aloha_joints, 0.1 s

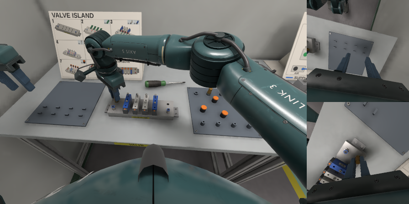R joints 93 -17 -100 50 -80 83 -68, 474 151 49, 0 1 -100, 71 71 1, 14. L joints 120 75 -108 102 -81 98 -158, 415 409 154, 1 0 -100, 7 100 0, 45. Torso joints 353. Base. Head 0 48. Camera 108 0 423, 67 0 -74, 0 -100 0
[2.086, 1.308, -1.893, 1.776, -1.410, 1.710, -2.757, 0.41, 1.631, -0.304, -1.742, 0.880, -1.400, 1.456, -1.189, 0.12, 0.353, 0.000, 0.000, 0.000, 0.000, 0.839]

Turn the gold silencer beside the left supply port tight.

[2.082, 1.309, -1.899, 1.778, -1.413, 1.699, -2.758, 0.41, 1.631, -0.311, -1.762, 0.866, -1.381, 1.447, -0.723, 0.07, 0.357, 0.000, 0.000, 0.000, 0.000, 0.838]
